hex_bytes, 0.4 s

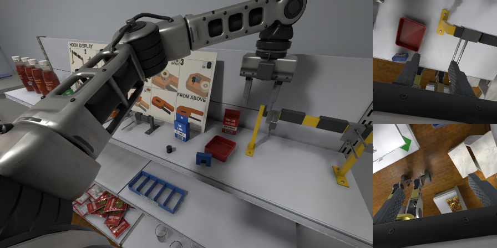R 519 132 -73, 0 100 0, 76 0 -65, 110. L 191 181 391, 1 100 1, 88 0 -47, 50. Base. Head 41 32. Camera 377, 0 53 85, 100 0 0

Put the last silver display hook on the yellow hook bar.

8008008008008008000007753B98D97FD80B8028B1800800800800800
